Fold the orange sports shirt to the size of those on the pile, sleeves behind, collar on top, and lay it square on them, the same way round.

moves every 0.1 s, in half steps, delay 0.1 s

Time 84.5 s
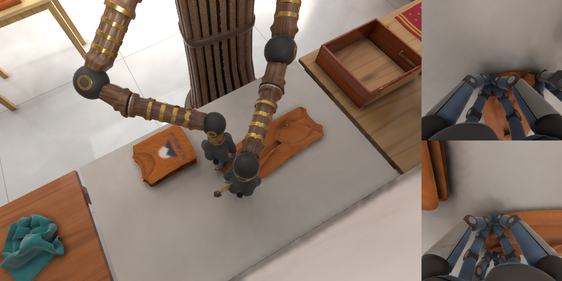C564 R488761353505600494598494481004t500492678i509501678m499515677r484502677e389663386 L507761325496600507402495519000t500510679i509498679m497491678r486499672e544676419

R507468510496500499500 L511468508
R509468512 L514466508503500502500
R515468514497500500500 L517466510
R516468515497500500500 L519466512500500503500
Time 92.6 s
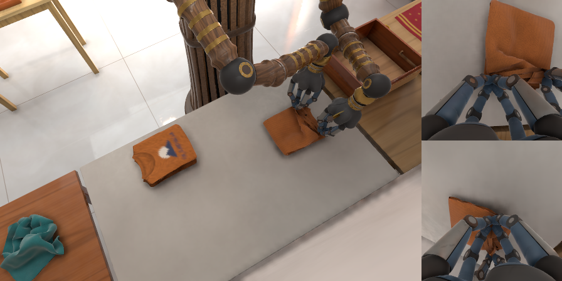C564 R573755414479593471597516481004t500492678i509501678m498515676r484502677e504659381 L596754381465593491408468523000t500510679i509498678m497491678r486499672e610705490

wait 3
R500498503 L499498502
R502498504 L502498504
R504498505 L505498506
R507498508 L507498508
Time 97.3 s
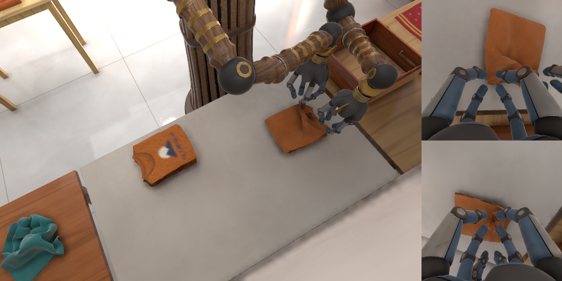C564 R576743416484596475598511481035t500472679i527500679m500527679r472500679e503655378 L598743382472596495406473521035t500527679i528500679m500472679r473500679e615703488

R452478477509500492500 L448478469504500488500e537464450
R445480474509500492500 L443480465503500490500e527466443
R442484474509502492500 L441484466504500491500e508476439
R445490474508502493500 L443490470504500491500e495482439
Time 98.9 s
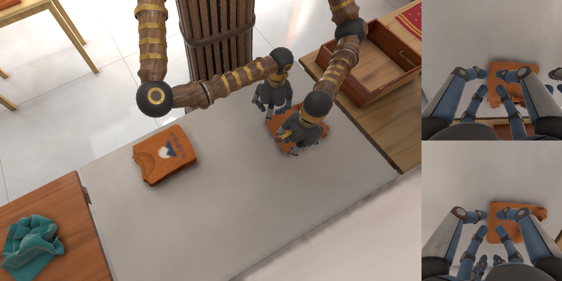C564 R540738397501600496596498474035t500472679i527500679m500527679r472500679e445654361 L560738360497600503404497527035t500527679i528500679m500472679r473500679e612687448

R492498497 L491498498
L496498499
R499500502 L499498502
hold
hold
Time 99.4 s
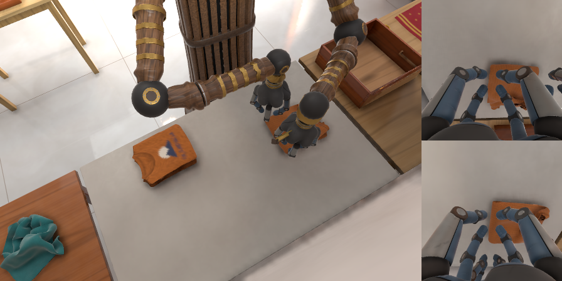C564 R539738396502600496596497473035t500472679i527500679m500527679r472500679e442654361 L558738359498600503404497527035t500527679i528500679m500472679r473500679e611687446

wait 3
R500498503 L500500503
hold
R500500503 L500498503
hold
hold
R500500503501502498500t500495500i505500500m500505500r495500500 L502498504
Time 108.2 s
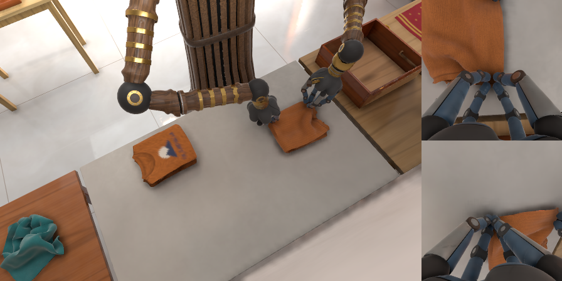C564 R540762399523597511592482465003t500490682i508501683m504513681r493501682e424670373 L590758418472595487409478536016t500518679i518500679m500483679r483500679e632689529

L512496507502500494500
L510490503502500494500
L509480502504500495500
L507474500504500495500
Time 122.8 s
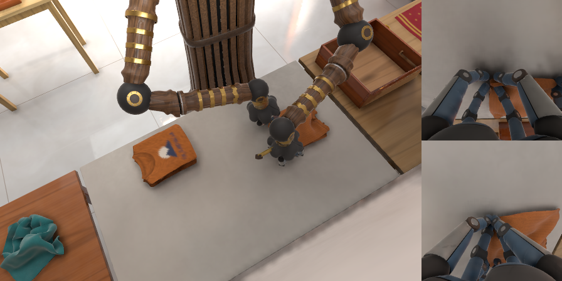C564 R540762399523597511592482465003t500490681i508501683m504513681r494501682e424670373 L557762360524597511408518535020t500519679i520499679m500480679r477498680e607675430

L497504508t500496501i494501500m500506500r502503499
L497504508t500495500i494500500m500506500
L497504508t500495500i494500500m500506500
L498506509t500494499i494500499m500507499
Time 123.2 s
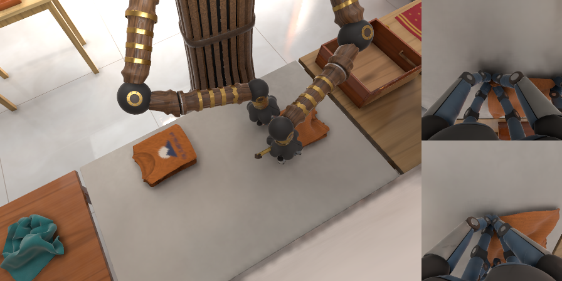C564 R540762399523597511592482465003t500490681i508501683m504513681r494501682e424670373 L556762361524596511408519535009t500514679i514500679m500486680r479496680e607675430

Lt500494499i493500499m500508498
Lt500499499i492500500m500507499
Li491500501m501504498
Lt500495498i490500498m502510495r506504498
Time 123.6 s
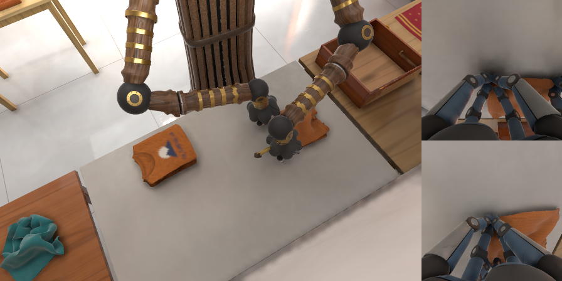C564 R539762399523597511592482465003t500490681i508501683m504513681r494501682e424670373 L556762361524597511408519535005t500512680i511500681m498487682r478496680e607675430

Lt500485492i482500486m503523486r518503490
L501508506t500476486i471500475m502534476r530502481
Lt500473483i465500470m502539471r533502478
Li466500473
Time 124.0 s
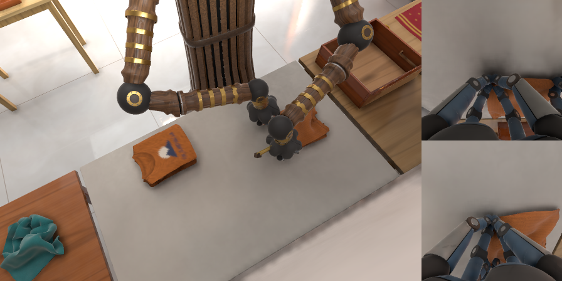C564 R539762399523597511592482465003t500490681i508501683m504513681r494501682e424670373 L556762361524597511408519535002t500511679i508500680m498489680r481498678e607675431

Lt500475484
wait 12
R500506503 L502502504
R500502503497500500500 L502498504500500503500
R502496504 L502492504499500504500
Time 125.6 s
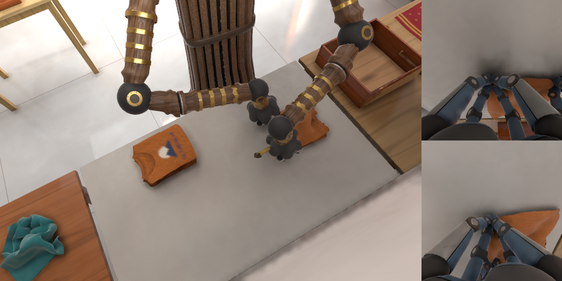C564 R540762399523597511592482465004t500490681i508500683m504513681r494501682e424670373 L556762361524597511408518535001t500510679i508499680m497490680r482497678e607675431

R502490504496500502500 L503488502499500504500
R504484505495500504500t500530480 L505482504499500504500
R504478505495500504500 L505478504501500506500t500481488i473501481m503530480r524502486
R502476504495500504500 L505476504501498506500t500487492i481501487m503521487r516502491
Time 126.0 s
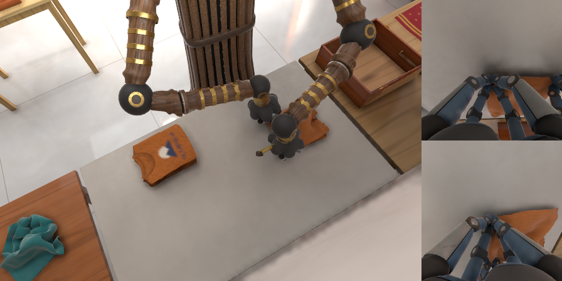C564 R540760399522597508592482465004t500490682i508500683m504513681r494501682e425669373 L557759362520597511408515535001t500510679i508499680m497490680r482498678e609675432

R505476504495502504500 L505476504501498506500t500488493i483501489m503520489r514502493
R505476504494502505500i457500470 L505474504500500507500e516492502
R504474505494500505500 L505474504500500507500m502520488e516490502
R504476505495500504500 L505476504502498507500
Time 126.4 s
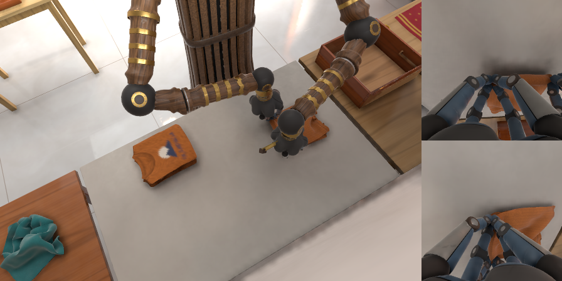C564 R541754399519598504592484465003t500490682i508500683m504513681r494501682e428668371 L558754362515598511407511535002t500511680i508499680m498490681r482498678e613674434

R504478505495500504500 L505478504501498506500
R502482504 L503482502501500506500
R502484504498500503500 L503484502
R500490503m497462472 L502488501500500503500
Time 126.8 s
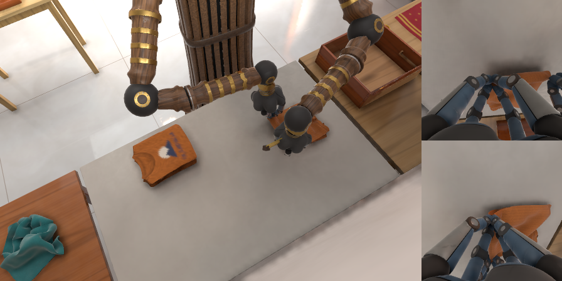C564 R541750400517599501593485465002t500490681i508500683m503511681r495502681e431666369 L558750362511599512406506534002t500511680i508500680m498490681r482498678e616673435

R500494503497500500500 L502492501
R500496503 L500496503
Rt500506496i492501496m497493496r506497497
Rt500505497i496501495m497494497r501498496
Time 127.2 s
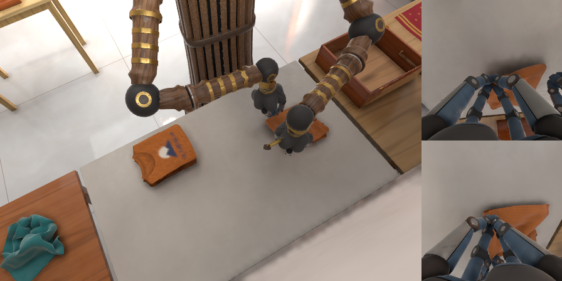C564 R541748400516599499593485466003t500490682i508500683m504512681r495502682e432665369 L558748362510599512406505534002t500511680i508500680m498490681r482498678e616673435

Rt500505496i495502494m496494497r501499496
Rt500507495i493502493m497492495r505499493
Rt500506496i493502495m498492496r505500495
Rt500506496i492501495m499491495r507499495
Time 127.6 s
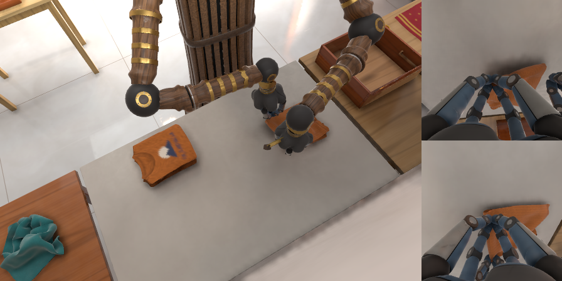C564 R541748400516599499593485466004t500489680i510501681m501513681r491502680e432665369 L558748362510599512406505534002t500511680i508500680m498490681r482498678e616673435

Rt500506497r507499496 L500498503
Rm499491495
Rm498491495
Ri493500495
Rm498492495
R499498502t500502498i496499497m498495496r504499497
R497498500501500498500t500490499i508499499m499507498r491498499 L500498503
R494496498502500497500t500477501i520499500m499522501r478498500 L500496503
R490494497502500494500t500476500i526500500m499524501r476499501e476492499 L500494503
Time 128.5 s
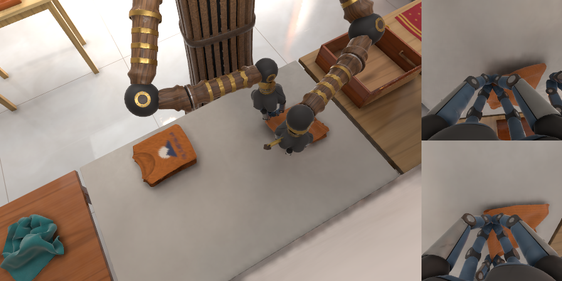C564 R541748400517599500593484465011t500485679i513501679m500516679r488501679e432665369 L559748362510599512406505534002t500511680i508500680m498490681r482498678e616673435

R486494495503500492500t500483499i521500500m500518500r479500500 L502492501500500503500
R483494492504500491500i511500500r489500500 L503492502
R480494490507500488500m500502499 L502490504
R481494488508500486500m500500499r499500500 L502490504
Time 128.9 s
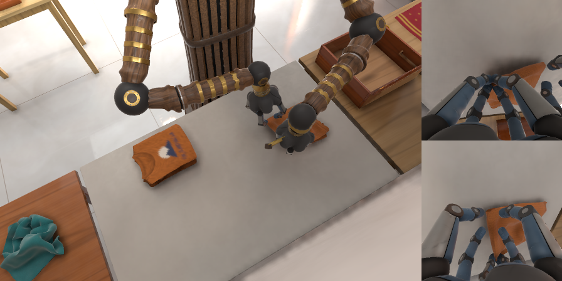C564 R538747398523597503591479465053t500464678i536501679m500537679r465500679e424664370 L559747362509599512406504534002t500511680i508500680m498490681r482498678e617673436

R480496490508500486500t500501501m500499500 L503488502500500503500
R480498490506500485500i500499500 L505488504
R482496487508500483500t500501500m500499500 L505488504
R484498488508500483500i499500500 L504488505
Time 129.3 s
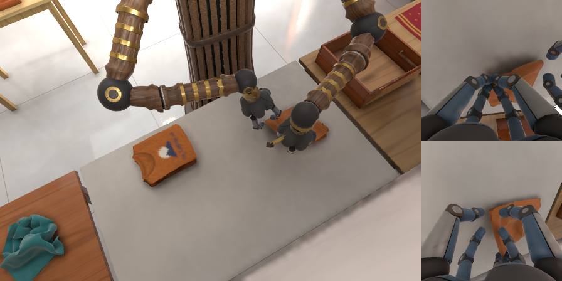C564 R534746395534594508589471464052t500464679i536500679m500536679r464500679e411664374 L560745363507599513406503534002t500511680i508500680m498490681r482498678e618673437

R486502489509500482500t500501500i499500500m500499500r501500500 L505488504500498503500
R487504490511500478500 L505488504
R487504490511500476500 L505488504500500503500e507490498
R489506492510500477500 L505488504
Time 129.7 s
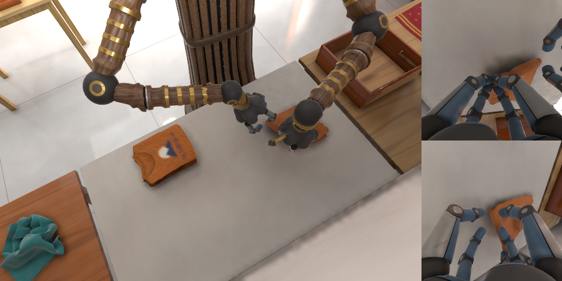C564 R532747393548587515583461461050t500465679i535500679m500535679r465500679e398663380 L561742363506599513406501534002t500511680i508500680m498490681r482498678e620673438

R492510491510500480500 L505486504
R493512492510500480500 L502488504500500503500
R495512494510500480500 L503490502
R495512496509500482500e484498508 L505492504
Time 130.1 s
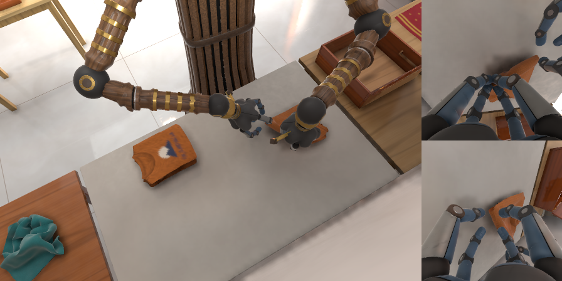C564 R530749391561577521576451458050t500465679i535500679m500535679r465500679e389663386 L561740363504599513406500534002t500511680i508500680m498490681r482498678e621671438

R496510495506500485500e491500506 L505492504502500501500
R498510496504500488500e494504508 L502492504
R500508500504500491500 L502494504
R500504500502500494500
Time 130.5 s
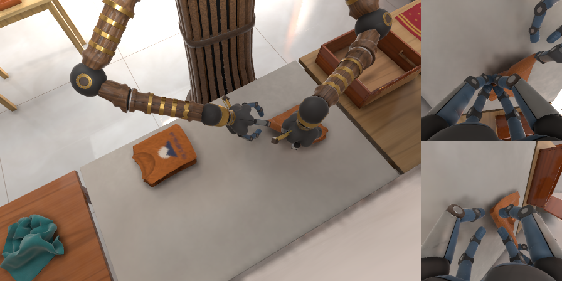C564 R530751389569568524571445455050t500465679i535500679m500535679r465500679e386663388 L562739364504599513406499534002t500511680i508500680m498490681r482498678e622671438

hold
R500500503
R500500503500500500500
hold
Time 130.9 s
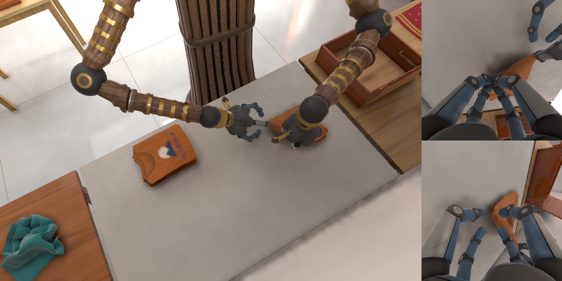C564 R530751389570567525569444455050t500465679i535500679m500535679r465500679e386664390 L562739364504599514406499534002t500511680i508500680m498490681r482498678e622671438

hold
hold
R502500501 L502498501499500502500
R503502500501498498500
R505504496504496498500
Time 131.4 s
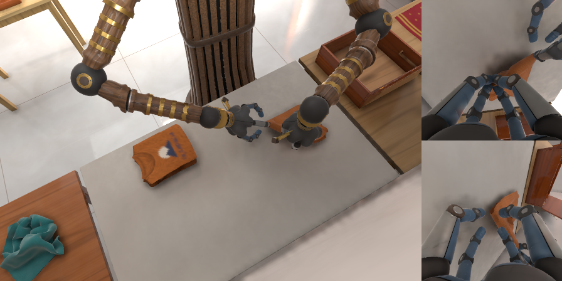C564 R530752389570567525569444455050t500465679i535500679m500535679r465500679e386665390 L562738364503599513406499534002t500511680i508500680m498490681r482498678e622671438

R506506495504492498500
R507508490502490497500 L500498503
R509508492504490495500
R510508490506488495500e527522498
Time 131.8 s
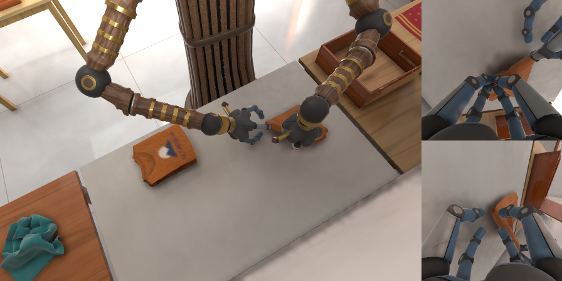C564 R531753387570564531571443458050t500465679i535500679m500535679r465500679e388667390 L562738364503599513406499534002t500511680i508500680m498490681r482498678e622671438

R513508490506486495500e532524497
R513510492505486494500e536528499
R514510495506484492500
R515506496508484493500
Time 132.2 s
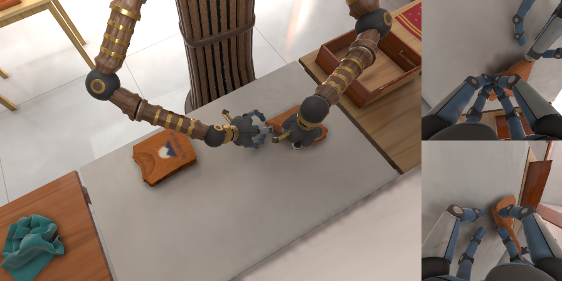C564 R533756385569559542572442463050t500465679i535500679m500535679r465500679e394672390 L562738364503599513406499534002t500511680i508500680m498490681r482498678e622671438

R516502499508486493500
R515502504504490495500
R514500508
R514498511499500502500
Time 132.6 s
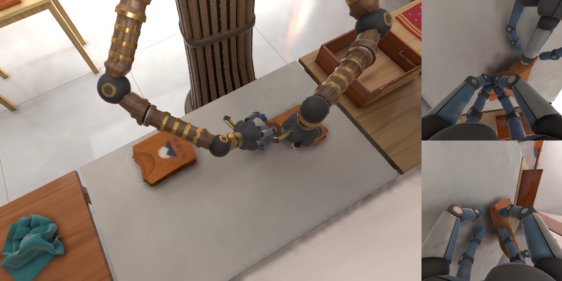C564 R536756385567554551573440467050t500465679i535500679m500535679r465500679e401677390 L562738364503599513406499534002t500511680i508500680m498490681r482498678e622671438

R516498512
R516500512
R518500513
R518498513e513502492
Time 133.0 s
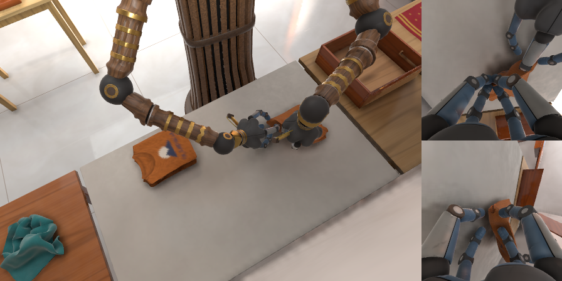C564 R540756387567555550573441467050t500465679i535500679m500535679r465500679e403678389 L562738364503599513406499534002t500511680i508500680m498490681r482498678e622671438

R515498514e512500491
R512498514
R509498512
R506498509
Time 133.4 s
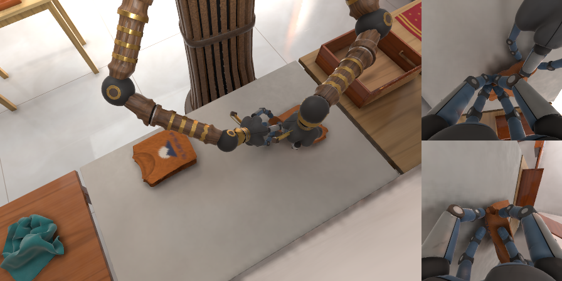C564 R543756390567555550573441467050t500465679i535500679m500535679r465500679e405678388 L562738364503599513406499534002t500511680i508500680m498490681r482498678e622671438

R505500506 L500498503
R504500505
hold
hold
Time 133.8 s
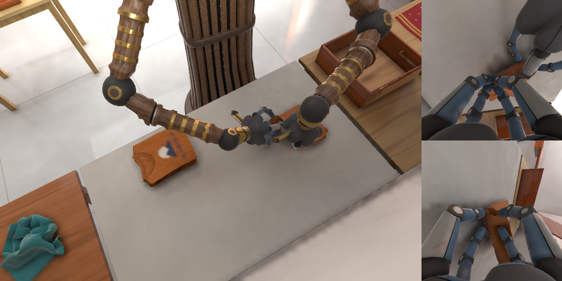C564 R544756391567555550573441467050t500465679i535500679m500535679r465500679e405678388 L562738364503599513406499534002t500511680i508500680m498490681r482498678e622671438

hold
R499498502t500497500i502500500m500502500r498500500
R497498500
R493498500499502502500i502500500
R490498500496504502500
R488496499496504502500
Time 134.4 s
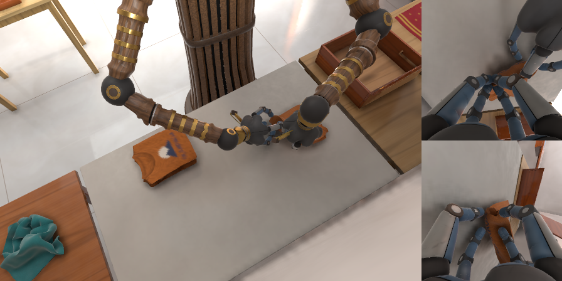C564 R543756390567555549573441466054t500463679i537500679m500537679r463500679e405678388 L562738364503599513406499534002t500511680i508500680m498490681r482498678e622671438

R487494498496504502500
R485494496496504502500
R486494499496504502500
R487492500495504504500
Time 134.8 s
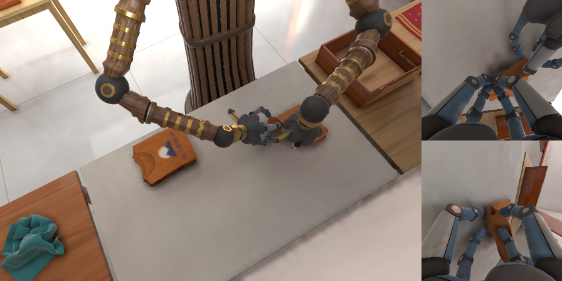C564 R540755389568558545573441466055t500463679i537500679m500537679r463500679e401676388 L562738364503599513406499534002t500511680i508500680m498490681r482498678e622671438

R490490500494504505500e489474484
R494488501492506507500e491466478
R496488505488510509500e492460474
R500484507483512510500e493446462
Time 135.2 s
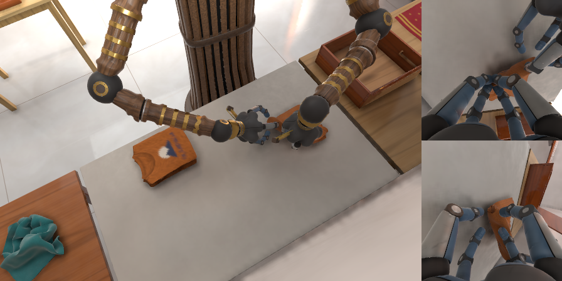C564 R538754389567563539574442466055t500463679i537500679m500537679r463500679e397670385 L562738364503599513406499534002t500511680i508500680m498490681r482498678e622671438

R500478510480514510500e501438456
R500474513482514511500e501454468
R501474516482512511500e492500504
R502474517482512511500e484544538
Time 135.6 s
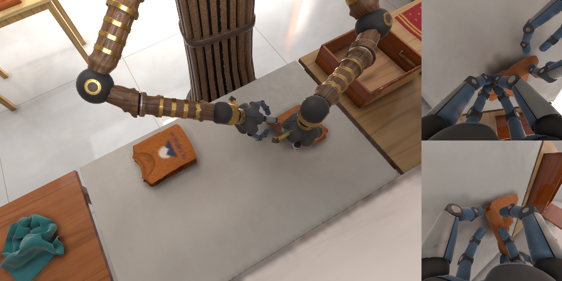C564 R537750390565573523575444466055t500463679i537500679m500537679r463500679e396658378 L562739364503599513406499534002t500511680i508500680m498490681r482498678e622671438

R503472512480514510500e488554546
R504474511483512510500e498544536
R504476511486512509500e506536525
R506480509486510509500e512530517
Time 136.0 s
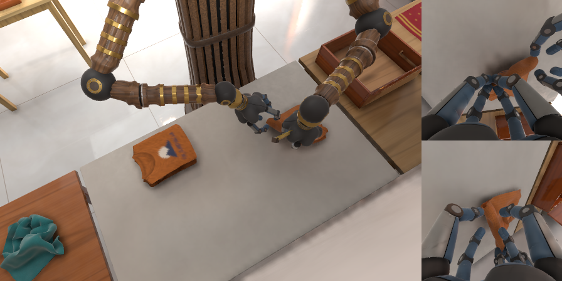C564 R538744392561579507576445467055t500462679i537500679m500537679r463500679e393668387 L562738364503599513406499534002t500511680i508500680m498490681r482498678e622671438

R504482508488508506500
R504486508492506504500
R502492507495504504500
R502496504
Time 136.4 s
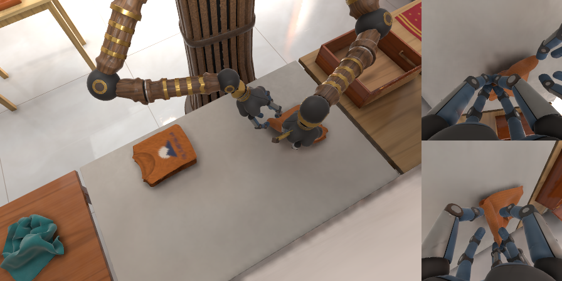C564 R538741393557582498577445466055t500462679i537500679m500537679r463500679e394673390 L562738364503599513406499534002t500511680i508500680m498490681r482498678e622671438

hold
hold
Rt500499500i501500500m500501500r498500500
R498500503502498501500t500494500i507500500m500507500r493500500
R496500502503496500500t500488500i512500500m500512500r487500500
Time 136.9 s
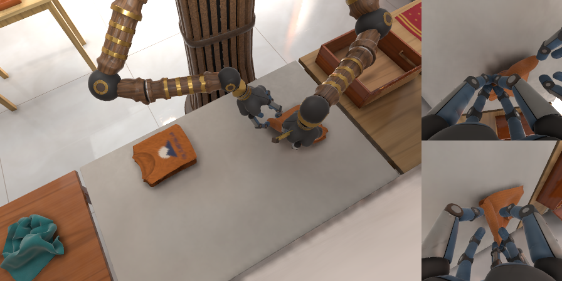C564 R539741393557582497577446467055t500462679i537500679m500537679r463500679e395674390 L562738364503599513406499534002t500511680i508500680m498490681r482498678e622671438

R494500501506496499500i511500500m500511500
R494502501507496500500
R494504501508494499500
R493506502510492500500
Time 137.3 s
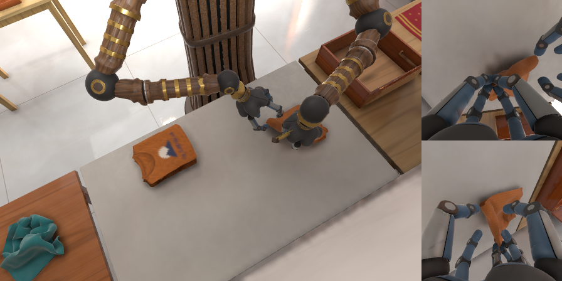C564 R537741393557582502578447467078t500451679i548500679m500548679r451500679e394671388 L562738364503599513406499534002t500511680i508500680m498490681r482498678e622671438

R493506502513492500500
R493506502513490500500
R494508501513490500500
R496508502516490499500
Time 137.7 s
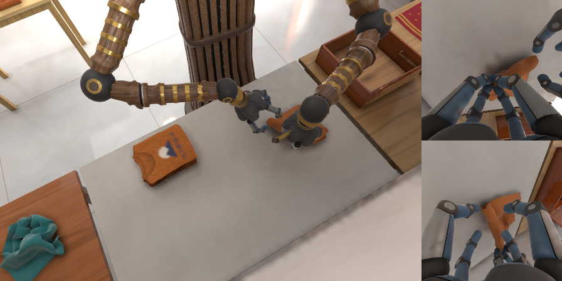C564 R536743394557581513580450467079t500450679i549500679m500549679r450500679e394665384 L562738364503599513406499534002t500511680i508500680m498490681r482498678e622671438

R498510503516490499500
R499512502516488499500
R498514503514488498500
R499512504511492498500
